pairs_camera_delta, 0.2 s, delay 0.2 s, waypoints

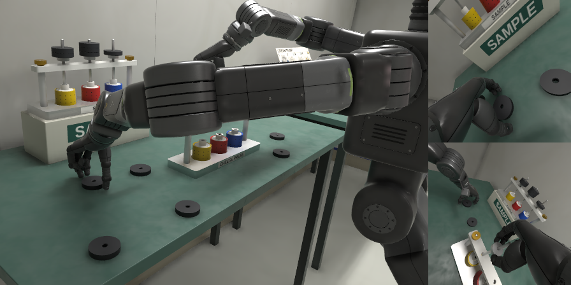R -23 -143 959, -10 93 35, -99 -12 4, 24, tips 15 24 124, 24 63 126, 6 64 125, -10 43 56, -22 42 51. L -291 86 858, -9 94 34, 77 28 -57, 75, tips 15 -2 124, 24 -92 125, 6 -92 125, -10 -40 66, -21 -39 60. Base. Camera 1272, 9 -93 -35

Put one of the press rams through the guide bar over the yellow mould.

R: position x=-1 y=+9 z=+3 rotation rx=-0.1 ry=+0.1 rz=+0.2 grip=-14 thumb thumb_x=+1 thumb_y=+16 thumb_z=-4 index index_x=-1 index_y=-8 index_z=-2 middle middle_x=+0 middle_y=-8 middle_z=-3 ring ring_x=+0 ring_y=-1 ring_z=+0 little little_x=+1 little_y=-1 little_z=+1 | L: position x=+0 y=+0 z=+0 grip=-1 thumb thumb_x=+0 thumb_y=-1 thumb_z=+0 index index_x=+0 index_y=+1 index_z=+0 middle middle_x=+0 middle_y=+1 middle_z=+0 ring ring_x=+0 ring_y=+0 ring_z=+0 little little_x=+0 little_y=+0 little_z=+0 | base forward=+0 left=+0 turn_left=+0.0
